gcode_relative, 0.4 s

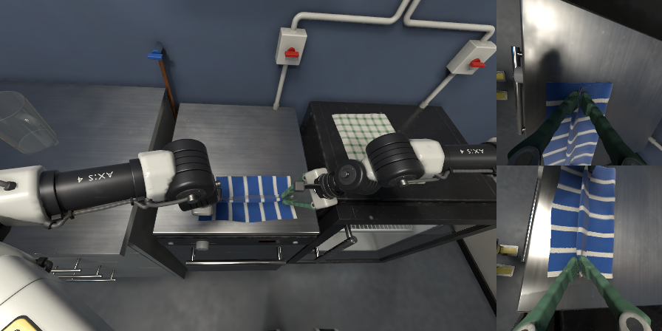R 551 78 866, 20 43 -88, 91 26 33, 2. L 547 322 863, 34 1 -94, 94 0 34, 2. Camera 258 252 1498, 54 -7 -84, -2 -100 7

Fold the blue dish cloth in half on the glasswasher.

T1 G91 G1 X-0.9 Y-0.2 Z10.2 A0.0 B0.0 C0.0 S46.5
T2 G91 G1 X-0.8 Y0.9 Z9.8 A0.0 B0.0 C0.0 S43.7
